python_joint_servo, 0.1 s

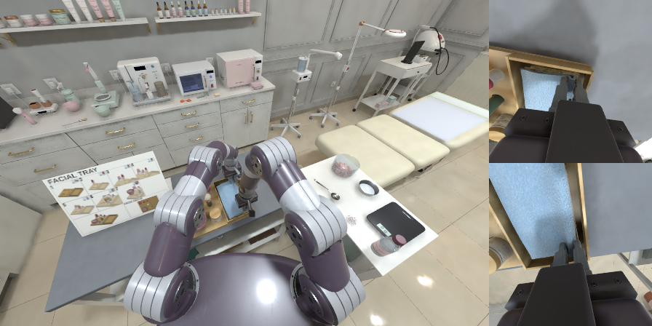R joints -29 40 21 102 -2 13 7, 404 -5 49, 7 3 -100, 41 -91 0, 16. L joints -14 62 13 59 0 46 38, 567 69 45, 0 1 -100, 41 -91 -1, 16. Torso joints 788. Base. Head 0 48. Camera 23 0 803, 67 0 -75, 0 -100 0
right.servo_j([-0.499, 0.699, 0.360, 1.781, -0.040, 0.223, 0.114])
right.gripper.move(0.016)
left.servo_j([-0.236, 1.077, 0.232, 1.036, -0.008, 0.800, 0.665])
left.gripper.move(0.016)
torso.move(0.788)
base.move(0.000, 0.000, 0.000)
head.move(0.001, 0.839)

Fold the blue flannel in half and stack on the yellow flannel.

right.servo_j([-0.496, 0.628, 0.342, 1.821, -0.014, 0.271, 0.081])
left.servo_j([-0.238, 1.006, 0.234, 1.081, -0.010, 0.819, 0.667])
left.gripper.move(0.047)
